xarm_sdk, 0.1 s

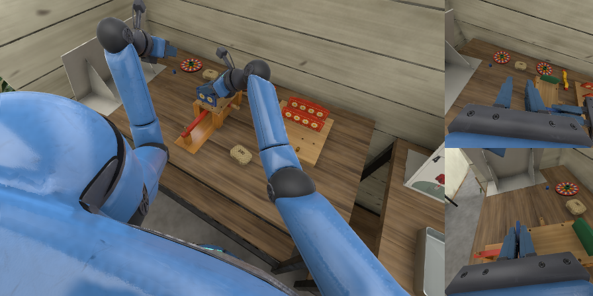R 551 395 170, 0 82 -57, 100 0 0, 11. L 544 531 274, 81 14 -58, 17 -98 0, 28. Base. Head 32 55. Camera 91 39 633, 49 30 -82, 53 -85 0
right.set_servo_cartesian([550.7, 395.2, 169.6, 180.0, -55.1, 89.8])
right.set_gripper_position(100)
left.set_servo_cartesian([543.6, 530.9, 273.8, -180.0, -54.9, 9.9])
left.set_gripper_position(254)
base.move(0.0, 0.0, 0.0)
head.move(32.0, 55.1)

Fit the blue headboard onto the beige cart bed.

right.set_servo_cartesian([551.0, 395.4, 167.1, 180.0, -55.1, 89.8])
right.set_gripper_position(0)
left.set_servo_cartesian([543.7, 530.8, 274.1, -180.0, -54.9, 9.9])
base.move(0.0, -0.1, 0.0)
head.move(31.9, 55.1)
